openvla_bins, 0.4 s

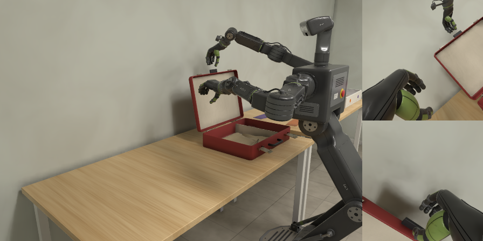R 200 -364 1885, -7 93 36, -72 -30 63, 41, tips 15 19 124, 21 74 126, 4 74 125, -13 71 122, -27 73 110. L 137 -117 1458, -31 60 74, 41 79 -46, 42, tips 15 -18 125, 21 -76 125, 4 -75 125, -13 -76 121, -28 -78 109. Base. Camera 628, -2 -96 -26

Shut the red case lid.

130 139 131 126 128 128 80 128 132 127 128 124 127 128 126 127 128 125 128 128 125 128 128 128 128 128 128 128 111 128 128 128 128 128 128 128 128 128 128 128 128 128 128 128 128 128 128
